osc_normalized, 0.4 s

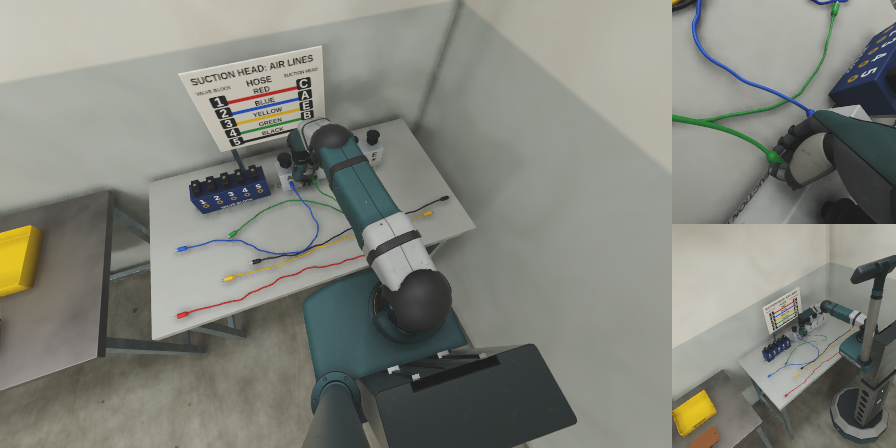R 676 82 57, 13 -59 -80, -3 80 -59, 12, tips 16 34 124, 24 61 125, 6 61 125. Base. Head -15 62. Camera 1 157 928, 45 -12 -88, -25 -97 0

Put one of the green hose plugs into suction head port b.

[-0.021, -0.002, -0.002, 0.000, 0.000, 0.000, 0.59, 0.002, -0.037, 0.004, 0.001, 0.034, 0.002, 0.002, 0.035, 0.002, 0.000, 0.000, 0.000, 0.000, 0.000]
